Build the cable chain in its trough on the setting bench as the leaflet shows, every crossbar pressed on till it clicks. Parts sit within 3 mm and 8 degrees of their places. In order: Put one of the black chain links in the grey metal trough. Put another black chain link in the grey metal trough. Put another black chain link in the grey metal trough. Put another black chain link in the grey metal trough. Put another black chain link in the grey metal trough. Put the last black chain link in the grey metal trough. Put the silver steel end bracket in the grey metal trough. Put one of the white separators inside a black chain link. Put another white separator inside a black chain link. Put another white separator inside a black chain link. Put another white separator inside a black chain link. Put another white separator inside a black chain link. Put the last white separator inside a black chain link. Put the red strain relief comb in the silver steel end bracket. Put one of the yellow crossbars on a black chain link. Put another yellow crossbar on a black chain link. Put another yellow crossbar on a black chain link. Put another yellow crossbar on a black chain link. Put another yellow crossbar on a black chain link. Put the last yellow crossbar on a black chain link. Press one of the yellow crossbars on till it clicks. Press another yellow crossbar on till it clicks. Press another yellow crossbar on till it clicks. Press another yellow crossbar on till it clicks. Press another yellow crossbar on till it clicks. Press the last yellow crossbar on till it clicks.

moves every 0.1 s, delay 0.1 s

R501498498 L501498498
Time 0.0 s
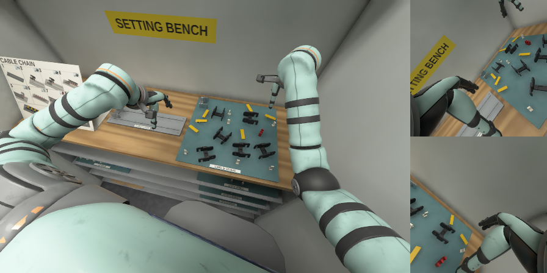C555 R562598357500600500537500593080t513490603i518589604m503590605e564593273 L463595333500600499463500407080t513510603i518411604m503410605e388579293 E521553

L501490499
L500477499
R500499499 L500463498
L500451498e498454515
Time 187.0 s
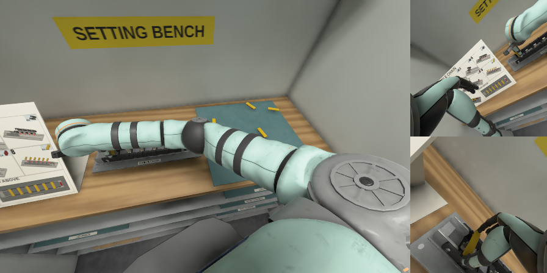C551 R420622325500600500480500598035t513505605i513569605m506537553e500579308 L391570248500600499549499413080t513510603i518411604m503410605e383547159 E471547

R501504500
R501504499
R502502499
hold
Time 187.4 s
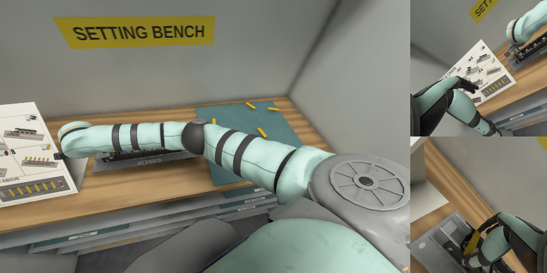C551 R420623326500600500480500598035t513506605i513569605m506537553e500579307 L391570248500600499549499413080t513510603i518411604m503410605e383547159 E471547

R501498500
hold
hold
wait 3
Rt501512500i501488499m500501500
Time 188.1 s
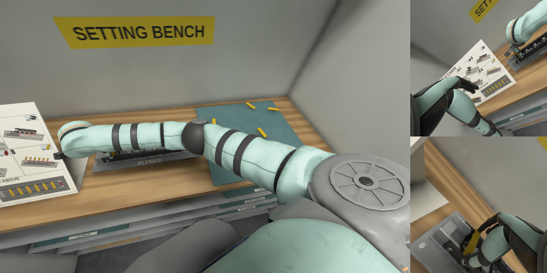C551 R420623326500600500480500598035t513505605i513569605m506537553e500579307 L391570248500600499549499413080t513510603i518411604m503410605e383547159 E471547

Rt500504500i500496500m500501500
Rt500499500i500501500m500499500
Rt500499500i500501500m500499500
Rt500498500i500502500
Rt500498500i500502500
Rt500495500i500507500m500500501
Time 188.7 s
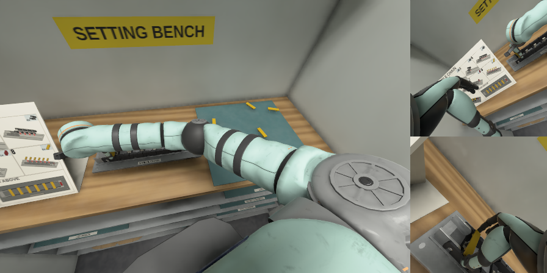C551 R420623326500600500480500598038t513503605i513571605m506537553e500579307 L391570248500600499549499413080t513510603i518411604m503410605e383547159 E471547

Rt500494500i500508500m500500505
Rt500497500m500499506
Rm500499506
Rm500500505
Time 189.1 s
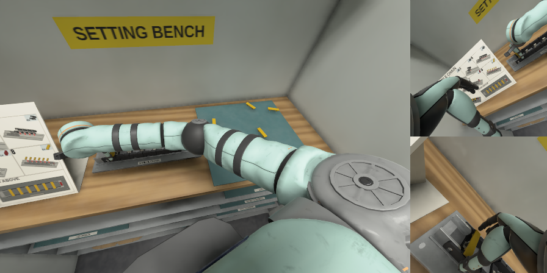C551 R420623326500600500480500598047t512498605i512579605m506536557e500579307 L391570248500600499549499413080t513510603i518411604m503410605e383547159 E471547

hold
hold
R502498499
R502495499
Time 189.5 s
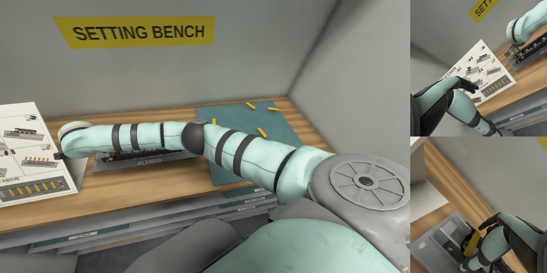C551 R420623326500600500480500598047t512498605i512580605m506536562e500579307 L391570248500600499549499413080t513510603i518411604m503410605e383547159 E471547

R502485500
R503475502501499500500
R514472511501496500500
R527474524500494500500
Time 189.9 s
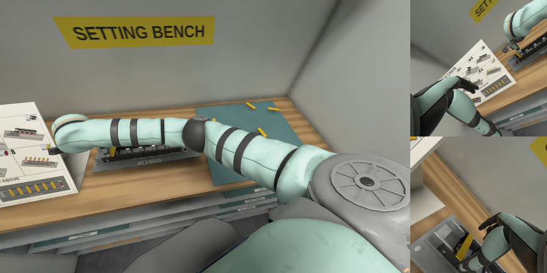C551 R423614328500600501477499597047t512498605i512580605m506536562e503578311 L391570248500600499549499413080t513510603i518411604m503410605e383547159 E471547

R539484536499493500500
R547494543499493500500e549501530
R550499546500492500500e553500527
R550499546500492499500e553499521
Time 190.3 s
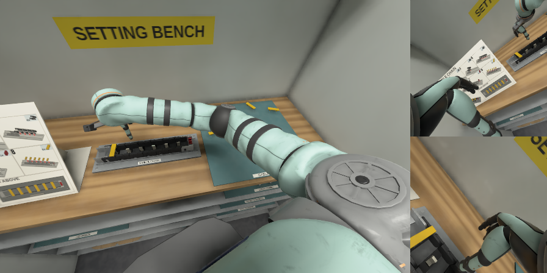C551 R438611343499600500468500595047t512498605i512580605m506536562e518578321 L391570248500600499549499413080t513510603i518411604m503410605e383547159 E471547

R550498544500492499500e551497516
R550498543500492500500
R551498543500493500500
R553499542500493500500
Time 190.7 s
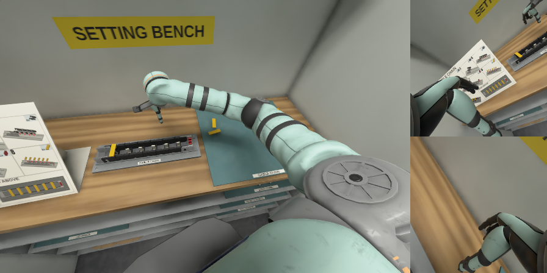C551 R460611363500600500456500590047t512498605i512580605m506536562e541577328 L391570247500600499549499413080t513510603i518411604m503410605e383547158 E471547

R555499538500493500500
R558499535500494500500
R559499532500495500500
R560498529500495500500
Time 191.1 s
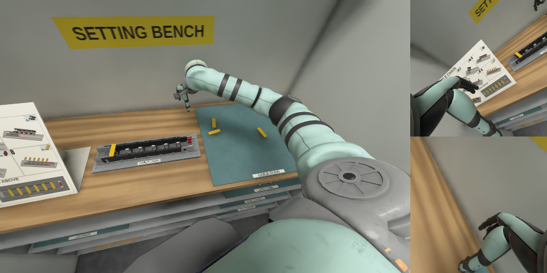C551 R485611380500600500447500585047t512498605i512580605m506536562e562575329 L391570247500600499549499413080t513510603i518411604m503410605e382547158 E471547

R562498525500495499500
R563499522500496499500
R564499520500497500500
R564499517500497500500
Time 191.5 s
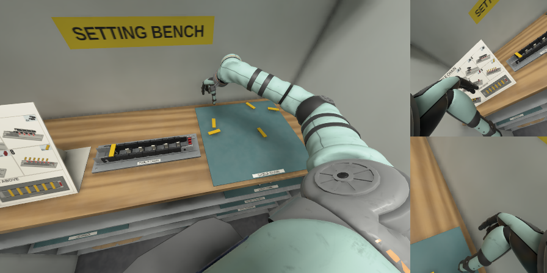C551 R516610392500600500441500581047t512498605i512580605m506536562e583570323 L391570248500600499549499413080t513510603i518411604m503410605e382547158 E471547

R564498515500497500500
R565498515500498500500
R565499514500498499500
R564499514500498499500
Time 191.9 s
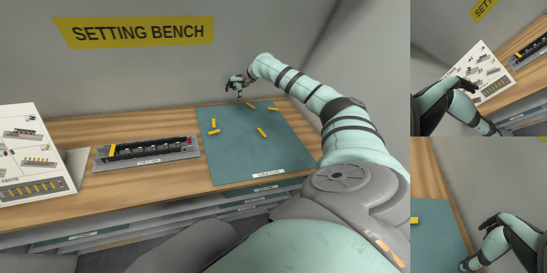C551 R545610399500600500438500578047t512498605i512580605m506536562e594566317 L391570248500600499549499413080t513510603i518411604m503410605e382547158 E471547

R559503513
R550509511
R529517506
R509522501501499499500
